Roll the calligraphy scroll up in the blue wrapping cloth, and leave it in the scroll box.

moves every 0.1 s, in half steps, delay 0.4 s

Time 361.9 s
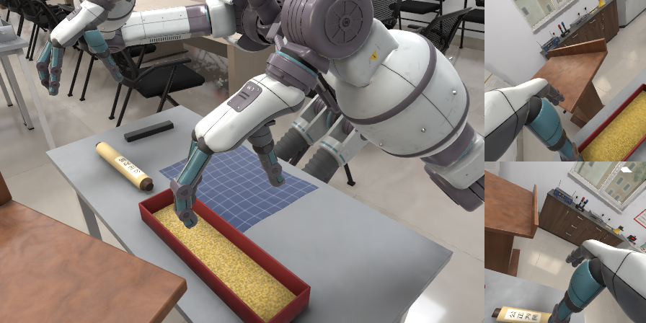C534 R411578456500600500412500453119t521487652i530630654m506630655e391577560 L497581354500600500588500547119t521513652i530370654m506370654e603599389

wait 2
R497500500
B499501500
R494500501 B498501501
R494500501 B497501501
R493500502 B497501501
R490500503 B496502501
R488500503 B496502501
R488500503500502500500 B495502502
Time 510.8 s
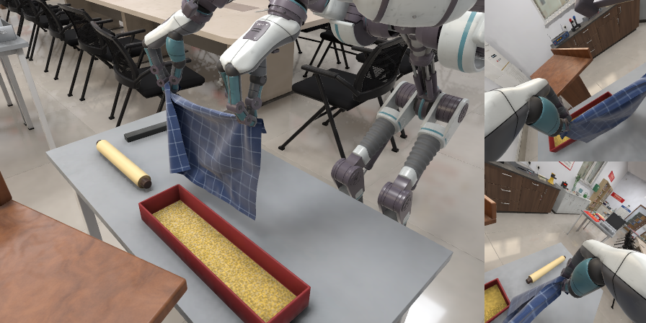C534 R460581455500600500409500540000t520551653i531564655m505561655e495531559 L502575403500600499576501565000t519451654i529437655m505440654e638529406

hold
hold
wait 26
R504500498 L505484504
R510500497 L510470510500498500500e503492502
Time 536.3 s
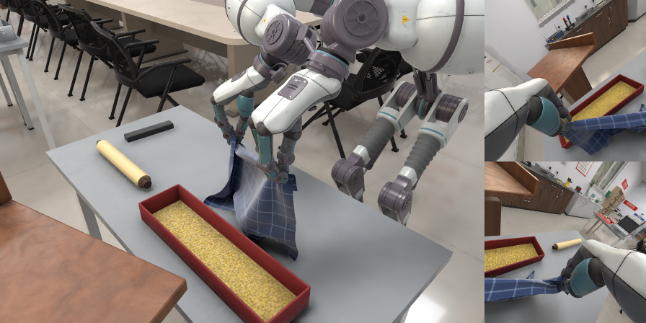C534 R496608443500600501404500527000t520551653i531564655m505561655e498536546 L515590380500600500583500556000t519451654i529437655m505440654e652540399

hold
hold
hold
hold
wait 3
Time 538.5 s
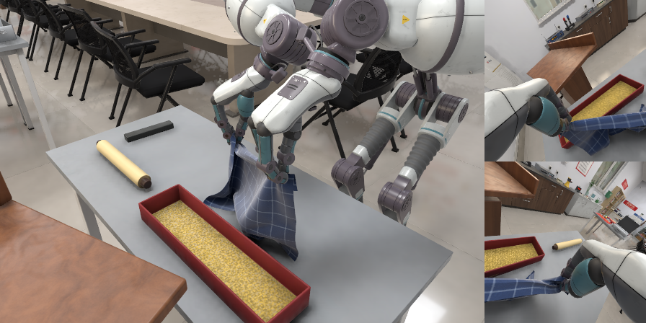C534 R496608443500600501404500527000t520551653i531564655m505561655e498536546 L515590380500600500583500556000t519451654i529437655m505440654e652540399

R505484494 L520494503
R509478494500496500500 L529490505
R512476494 L532490507
R511478496500496500500 L537490508
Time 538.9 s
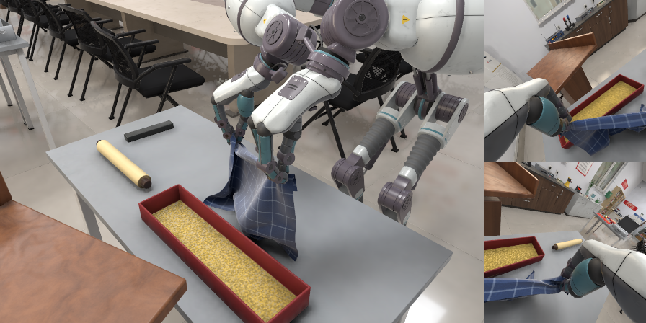C534 R496608443500600501404500527000t520551653i531564655m505561655e498536546 L515590380500600500583500556000t519451654i529437655m505440654e652540399

R511480496500496500500 L537492511e536506495
R511486498500494500500 L540496510
R513490500500494500500 L543502513
R515492504500494500500e502486507 L546502512
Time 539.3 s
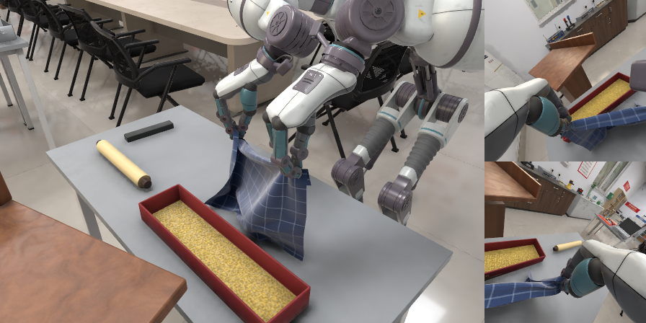C534 R498603441500600501403500524000t520552653i531564655m505561655e499534545 L522588382500600500583500557000t519451654i529437655m505440654e660539399

R520494507500492500500 L548504514501498498500
R523496510500492500500 L548506514503496500500
R524498511500492500500 L545508514
R526500512501492498500 L543512516500498500500
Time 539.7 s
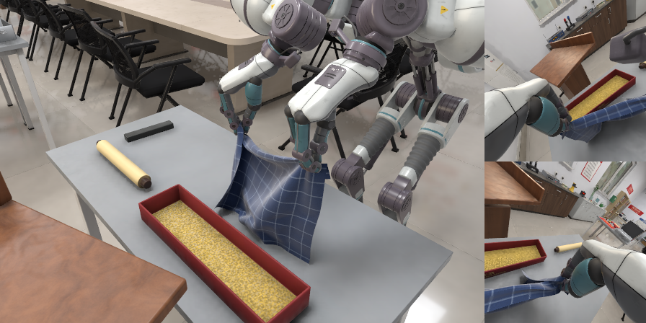C534 R500601441500600501402500521000t520552653i531564655m505561655e499533546 L530587384500600500583500556000t519451654i529437655m505440654e666540398

R523502513501492498500 L541512516500496500500
R520504513500492500500 L538514516501496498500e533512500
R520508513500494500500 L534518518e528514499
R520510513500494497500 L531522519501498498500e527512501
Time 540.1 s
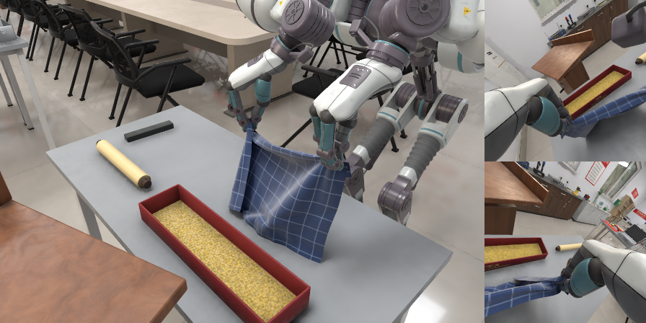C534 R506600444500600501401500514000t520552653i531564655m505561655e499531548 L541589388499600500581501558000t519451654i529437655m505440654e679542398

R520514513500494497500 L527522518e524510501
R516516515500494500500 L527522518501498498500e524512501
R515514514 L524518518
R515516514500496500500e498500506 L522522517
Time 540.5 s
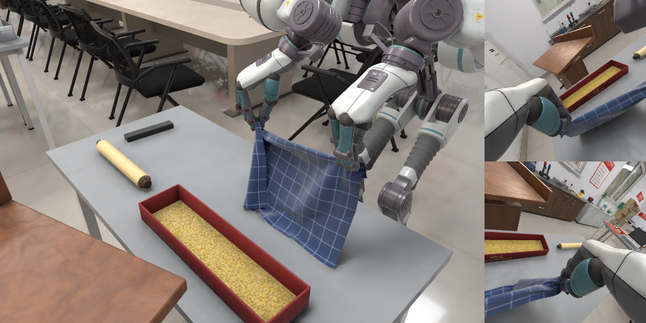C534 R511601446500600500400500509000t520552653i531564655m505561655e498531550 L549593391500600500580500560000t519451654i529437655m505440654e686544398

R512514511501496498500 L516520515500498500500
R510512510501496498500 L515518514
R507514508 L510516513
R505508504500498500500 L505510506
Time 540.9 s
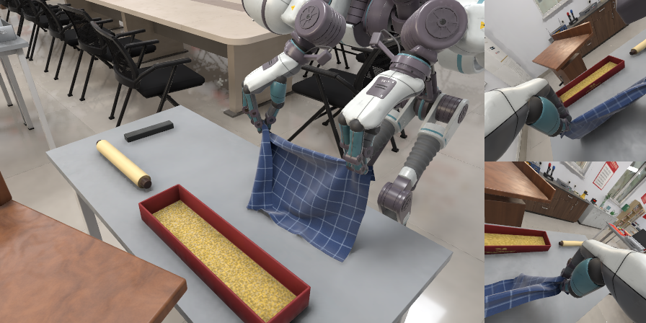C534 R514605449500600500400500505000t520552653i531564655m505561655e497532552 L554598395500600500579500561000t519451654i529437655m505440654e691547398

hold
hold
hold
hold
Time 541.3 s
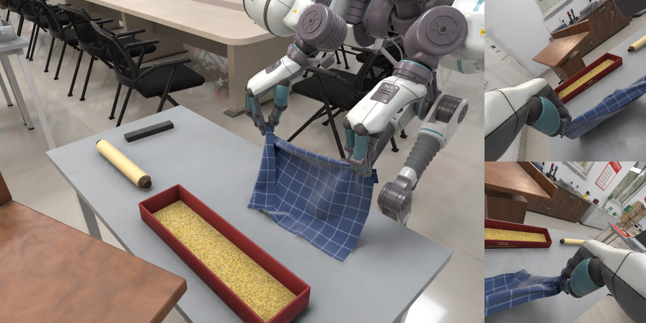C534 R516607451500600501400500503000t520552653i531564655m505561655e496532553 L557601398500600500579500562000t519451654i529437655m505440654e693548399

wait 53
R492490497 L495492496
R488482493500502500500 L489484494
R483476492500504500500 L485480493
R480474490 L483478492
R478470489499504502500 L482476491
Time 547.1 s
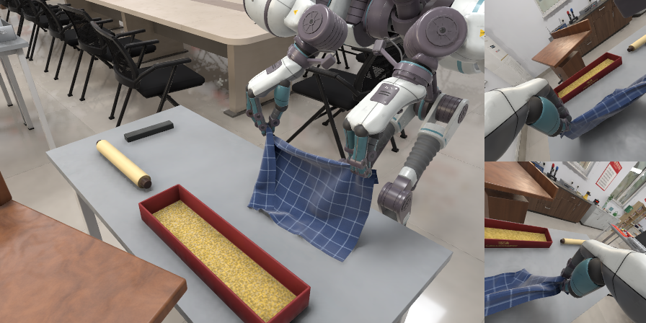C534 R516607451500600501400500503000t520552653i531564655m505561655e496532553 L557601398500600501579500562000t519451654i529437655m505440654e693548399

R477466487499504502500e508482496 L477474490
R477464487500506500500e509480494 L474472488e474492498
R475464486500506500500 L473470489
R472466487500506500500 L470472490
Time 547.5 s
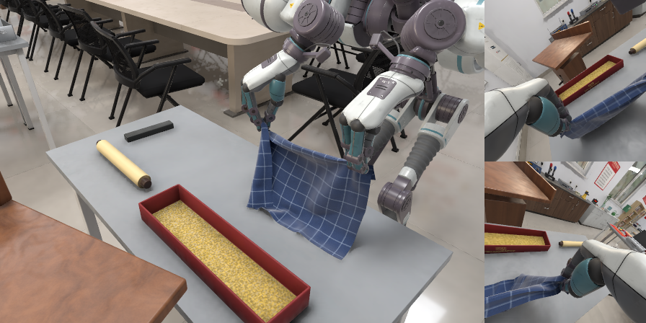C534 R512602449500600501400500505000t520552653i531564655m505561655e497531553 L553596396500600501579499562000t519451654i529437655m505440654e689545399

R468466486500508500500 L468468489
R467470487499508502500 L467468490
R466472489499508502500 L467470490
R463472492500510500500e506488495 L463470492499498502500
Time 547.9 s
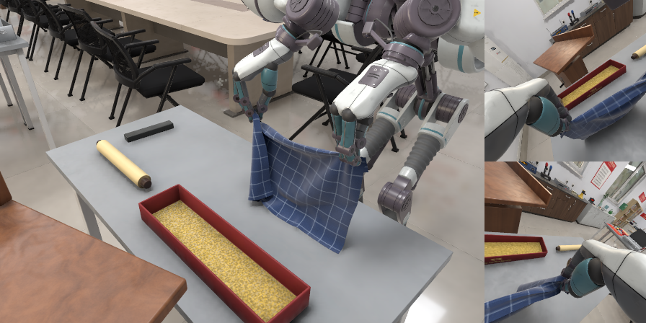C534 R507594446500600501400500509000t520552653i531564655m505561655e499527552 L548590394500600501579499562000t519451654i529437655m505440654e683542398

R460472497500510500500e507486498 L461470495e458486503
R454474500499510502500 L456472502497496500500e452486504
R449478504500512503500 L453476502
R448478503499512502500 L450474502500498500500
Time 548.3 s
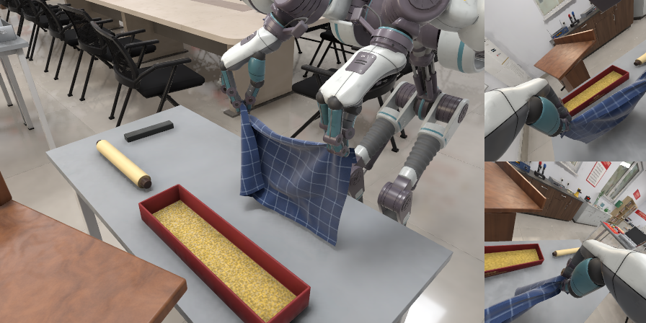C534 R499587443500600500401500516000t520552653i531564655m505561655e500526551 L541584391500600501579499562000t519451654i529437655m505440654e676538399

R452484501500512500500 L452476504500498500500
R453488499500512500500 L455476503
R454494500500512500500 L458476503
R454498500499512502500 L457478500
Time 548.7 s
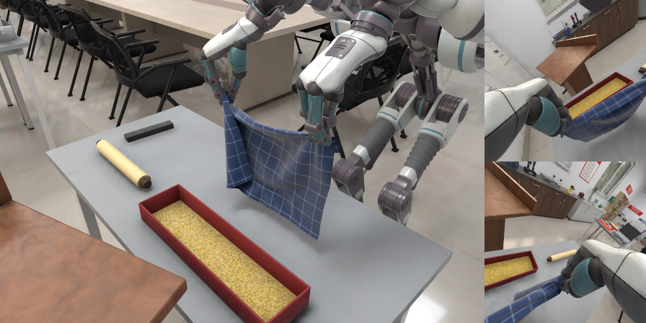C534 R489582444500600500403500524000t520551653i531564655m505561655e500524551 L531577391500600500577500563000t519451654i529437655m505440654e665534400

R456502499500512503500 L457480500
R460504500500512503500e505502486 L459484501e458496509
R463506499500512500500e504502488 L462486501
R467504497500510500500 L464490501
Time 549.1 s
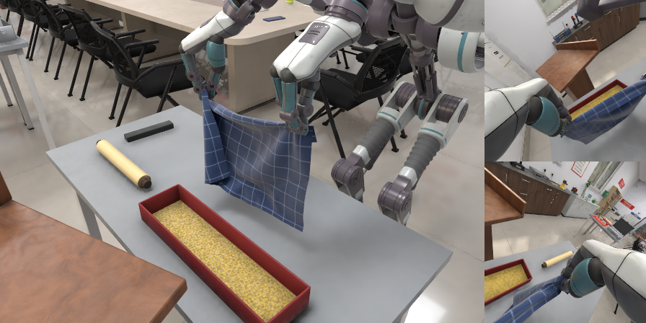C534 R479580444501600500405501533000t520551653i531564655m505561655e500526549 L521572392500600500577500564000t519451654i529437655m505440654e655531402

R470504497499510502500 L466490502
R473504499499508502500 L472494501
R474504501500508500500 L476492502
R484502501 L486496502
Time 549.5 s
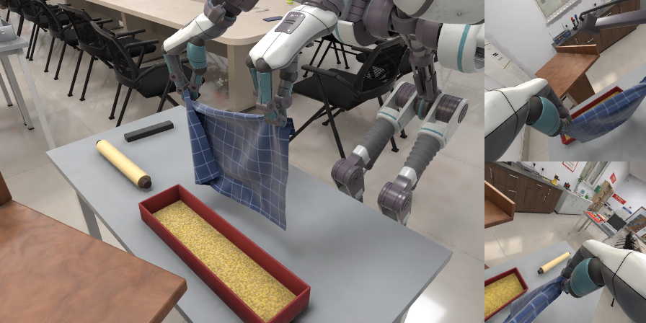C534 R470581443501600501409500541000t520551653i531564655m505561655e501527546 L512569392500600500577500564000t519451654i529437655m505440654e646529404

hold
hold
L503498500
hold
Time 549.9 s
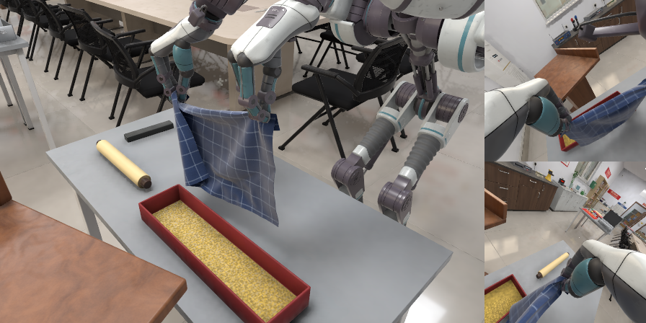C534 R464582443501600500411500546000t520551653i531564655m505561655e502528544 L506567392500600500577500564000t519451654i529437655m505440654e641528406

hold
hold
hold
hold
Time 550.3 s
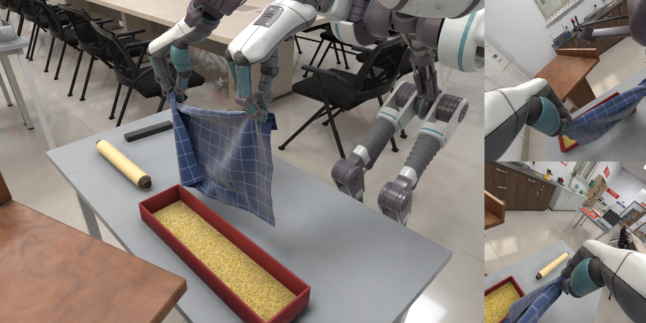C534 R464581443500600500411500546000t520551653i531564655m505561655e502528544 L507567392500600500577500564000t519451654i529437655m505440654e642528406

hold
hold
hold
hold
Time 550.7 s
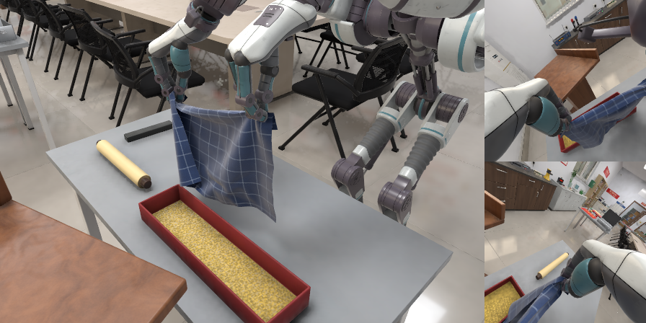C534 R464582443500600500411500546000t520551653i531564655m505561655e502528544 L506567392500600500577500564000t519451654i529437655m505440654e642528406

hold
hold
hold
hold
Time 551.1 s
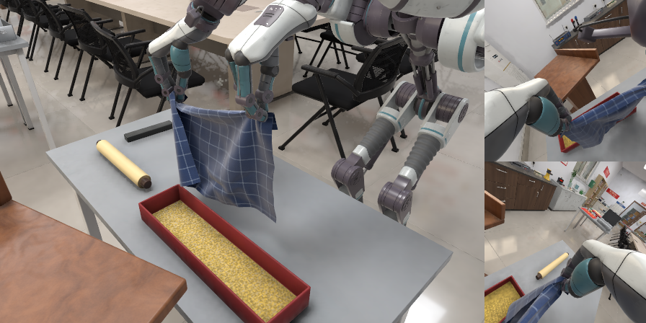C534 R464581443500600500411500546000t520551653i531564655m505561655e502528544 L506567392500600500577500564000t519451654i529437655m505440654e642528406

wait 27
R503508500 L500504500
R506516502 L503508500
R509520502 L503510500
R512520501 L503510500
R513522502 L504512501
R512524501e499504502 L507514500
R512522501 L507516498
R514520501 L506516495
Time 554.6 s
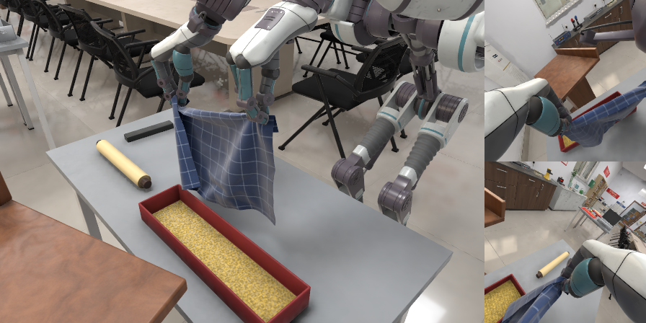C534 R466584443500600500411500546000t520551653i531564655m505561655e501530545 L507569392500600500577500564000t519451654i529437655m505440654e642528405

R514518498 L506514495
R514518495 L509516494
R516514489 L513514490
R515512484500498500500 L517512485
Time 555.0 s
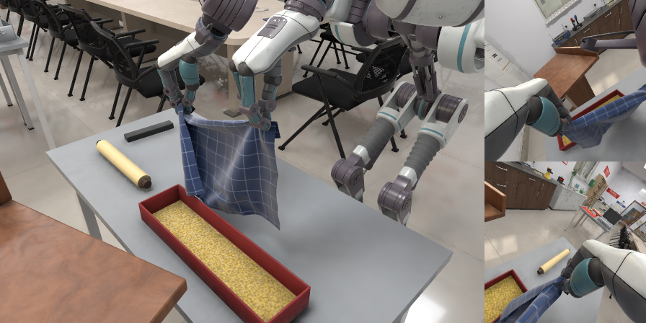C534 R469590444500600500411500546000t520551653i531564655m505561655e500531545 L508572392500600500577500564000t519451654i529437655m505440654e644530404

R517510481 L519512479
R519508482500498500500 L518514476e517516491
R520508480500496500500 L518514476
R520506480500496500500 L518514476
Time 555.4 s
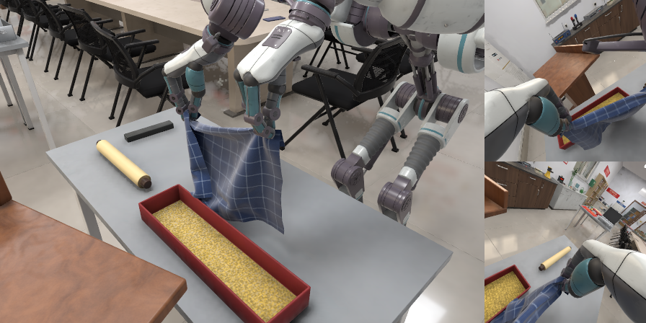C534 R472593442500600500411500546000t520551653i531564655m505561655e500533543 L510575390500600500577500564000t519451654i529437655m505440654e647532403

R519506482500496500500 L518514476
R518502483e509496484 L514514478
R518504483500498500500e510496487 L513514480
R518504483500496500500e508498486 L516514479500502500500
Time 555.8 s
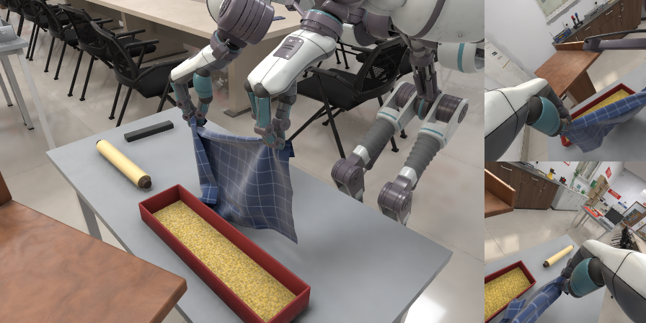C534 R475595438500600500410500544000t520551653i531564655m505561655e501534541 L514578386500600500577500564000t519451654i529437655m505440654e650534402

R517506485500496500500 L514516478
R515502487500496500500 L510514480500502500500
R514502488 L511516483500502500500
R512500487500496500500 L512514484500504500500e512518494
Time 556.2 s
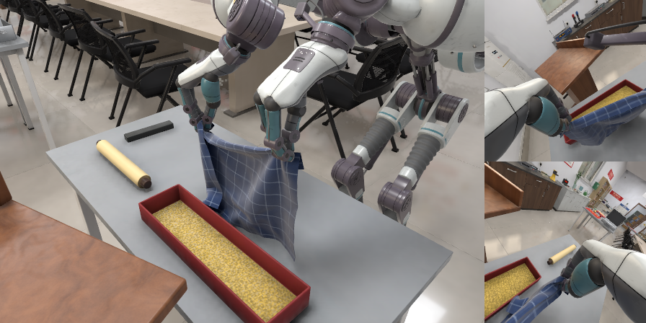C534 R479596435500600500409500542000t520551653i531564655m505561655e503534537 L517581381500600500577500564000t519451654i529437655m505440654e653536401

R512500487 L511514486
R512502491500498500500 L511514486502502501500
R508498493500498500500 L507508488500504500500
R506500495500498500500 L506508492
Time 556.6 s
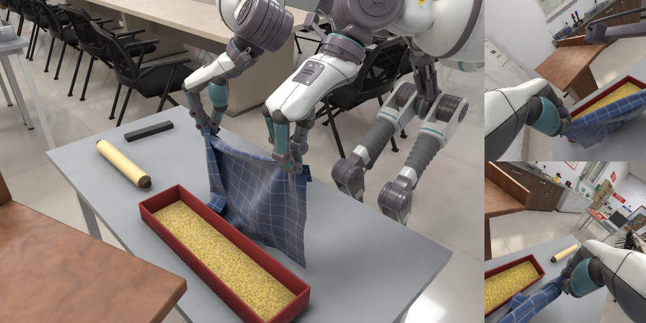C534 R483596431500600501408500539000t520551653i531564655m505561655e505534534 L520584376500600500578500562000t519451654i529437655m505440654e657539399

L502504497
R501502498
Re502494501 L501500498
R500500500
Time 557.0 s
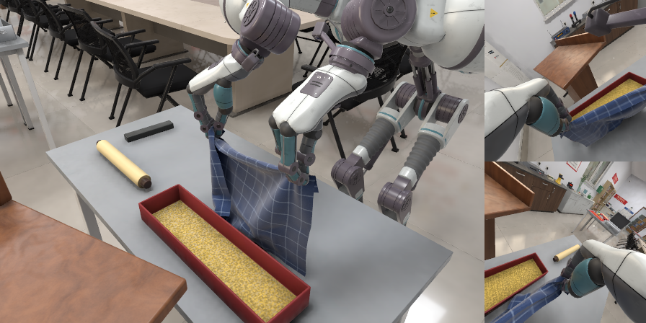C534 R485597429500600501407500538000t520551653i531564655m505561655e506535533 L522587374500600500580500561000t519451654i529437655m505440654e658540399

hold
hold
hold
hold
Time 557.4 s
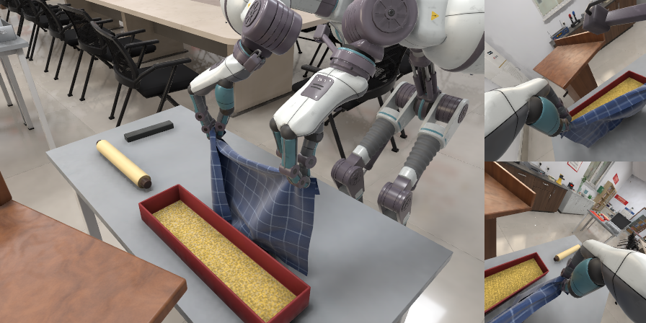C534 R486597429500600501407500537000t520551653i531564655m505561655e506534533 L523587373500600500580500560000t519451654i529437655m505440654e659540399

hold
hold
hold
hold
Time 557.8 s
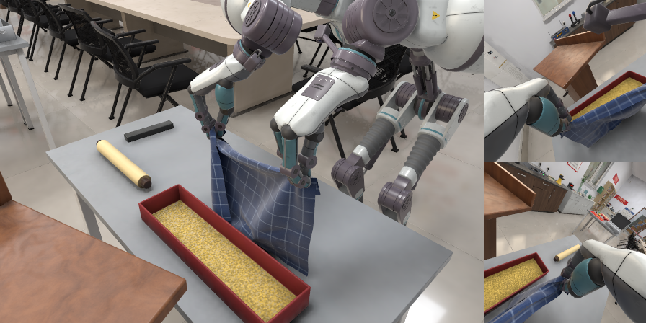C534 R486597429500600501407500537000t520551653i531564655m505561655e506534533 L523587373500600500580500560000t519451654i529437655m505440654e659540399

hold
hold
hold
hold
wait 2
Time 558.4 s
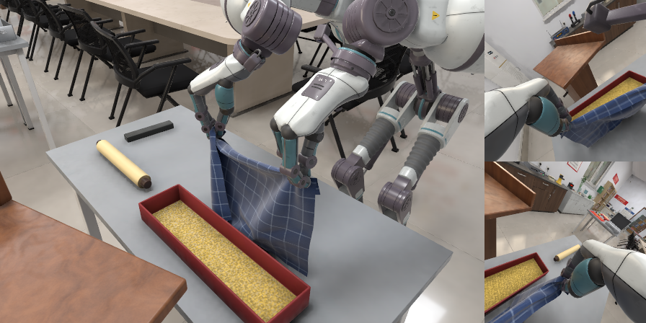C534 R486597429500600501407500537000t520551653i531564655m505561655e506534533 L523587373500600500580500560000t519451654i529437655m505440654e659540399

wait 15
R508502506500498500500 L510504507
R513506512500496500500 L519508515
R518506516500496500500 L524510518
R521506516500496500500 L524512521502498501500e524510495
R522510517500496500500 L525516524e526512495
R524514518500494500500 L527520523e528510496
R524516521501494498500 L529522525e530508497
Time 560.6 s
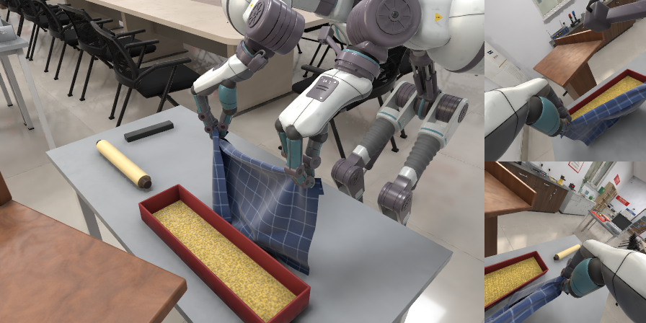C534 R488598431500600501406500535000t520551653i531564655m505561655e504534535 L526589376500600500580500560000t519451654i529437655m505440654e662540398

R523518523501494498500 L531526526500498500500e530510497
R524520521500492500500e490498520 L529528527500498500500e527510498
R525524524500492500500e489500522 L531532526e527512498
R526528525501492498500e487504520 L531538526501498498500e527514498
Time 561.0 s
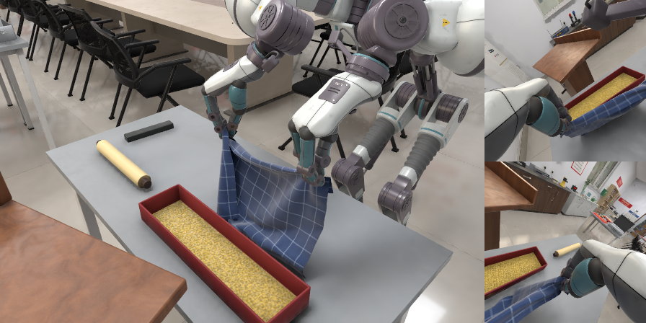C534 R493601435500600501405499531000t520551653i531564655m505561655e502534539 L532593381500600500579500561000t519451654i529437655m505440654e669543397

R527532523501492498500e488508519 L532540524e527516498
R526534522500492497500 L532544524
R527536523501490498500 L533546525
R529534525500490500500 L531542526
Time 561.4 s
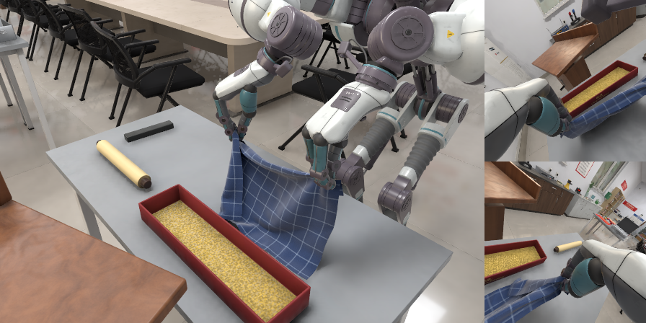C534 R499606440499600501403499526000t520551653i531564655m505561655e500534544 L538600387500600500578500562000t519451654i529437655m505440654e675545397

R529536527500492500500 L531542526501498498500
R527536528501492498500e491508516 L532544524
R526536525501490498500 L529544525500498500500
R529534525500490500500 L527542523e521524499
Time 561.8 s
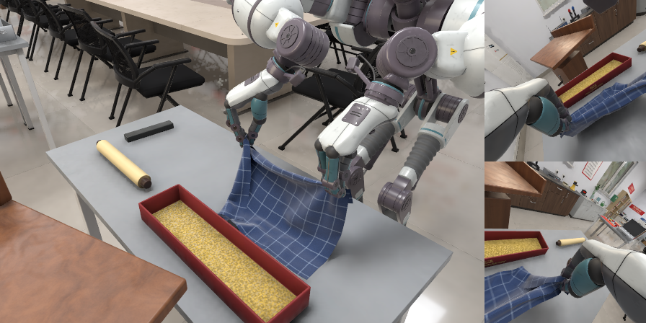C534 R505613445500600500402500519000t520552653i531564655m505561655e497537547 L545609392500600500578500563000t519451654i529437655m505440654e681549397

R529534525500492500500 L527542523
R527532523501492498500 L527542523
R529536522501492498500 L529542525
R527532521500492500500 L527538523
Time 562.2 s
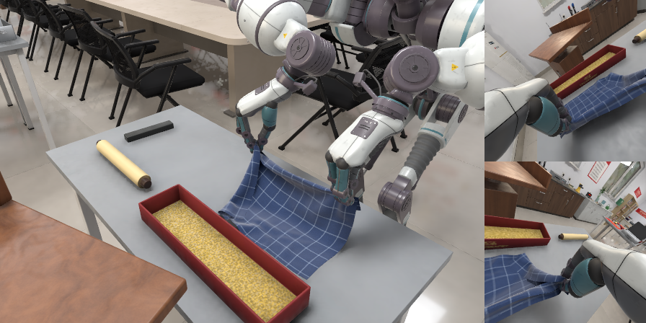C534 R510620450500600501401500513000t520552653i531564655m505561655e495539550 L551617397500600500577500564000t519451654i529437655m505440654e685551397

R527530521500492500500 L526536522
R524530521501492498500 L526532522
R524530521501494498500e495508506 L524532521
R523528520500494500500e498504503 L522530517
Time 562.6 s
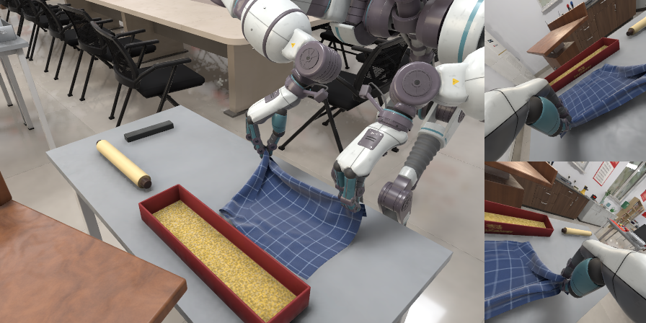C534 R516627456500600501400500507000t520552653i531564655m505561655e494542552 L557626402500600500577500564000t519451654i529437655m505440654e690556397

R522526517500494500500 L522528517
R519524515500494500500 L521522516500498500500
R518522513 L519522517
R516518512500496500500 L518520513
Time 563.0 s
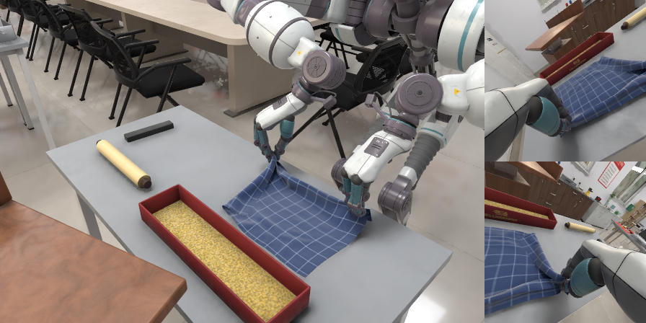C534 R521634460500600501400500501000t520552653i531564655m505561655e493544553 L562634407500600500577500564000t519451654i529437655m505440654e694559397

R514516511501496498500 L514516511
R508510506 L508508506
L502502501
R500500500
